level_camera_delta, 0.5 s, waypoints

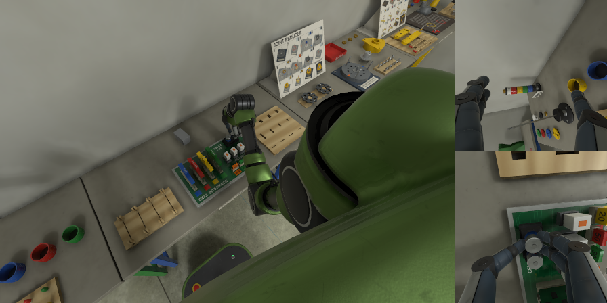R 25 744 579, 6 100 -7, 61 -10 -79, 15, tips 0 -15 144, 12 18 146, -12 16 146. L -704 541 -20, -89 37 26, 35 93 -10, 126, tips 0 75 145, 12 -74 147, -12 -74 147. Base. Head -37 57. Camera 807, 0 84 54, 100 0 0

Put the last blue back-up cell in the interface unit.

R499501500500500500504t500497501i500502500m500502500 L500500500500500500500 B500500500 E501500
